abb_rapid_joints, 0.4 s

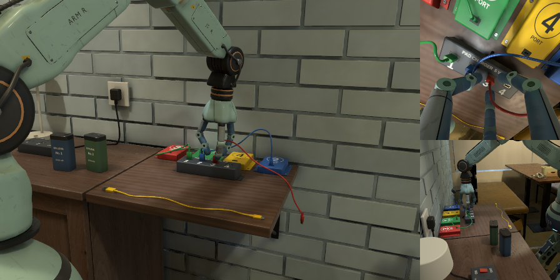R joints 23 39 80 10 54 69, 522 -209 865, 1 8 -100, -14 -99 -8, 31, tips 0 -23 147, 20 12 147, -20 12 147. Torso joints 229. Base. Camera -418 -411 1159, 94 22 -26, 23 -97 1
MoveAbsJ [23.0,38.8,79.6,10.3,54.5,68.9], vmax, fine, tool0;
g_MoveTo 30.5;
Set_thumb [0.0,-23.3,146.7];
Set_index [20.0,11.9,146.8];
Set_middle [-20.1,11.6,147.0];
Set_torso [228.6];
Set_base [0.0,0.0,0.0];

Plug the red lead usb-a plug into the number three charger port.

MoveAbsJ [23.0,37.5,80.0,10.1,54.8,69.2], vmax, fine, tool0;
g_MoveTo 31.6;
Set_thumb [0.0,-25.2,147.2];
Set_index [20.5,11.4,147.0];
Set_middle [-20.0,11.6,147.1];
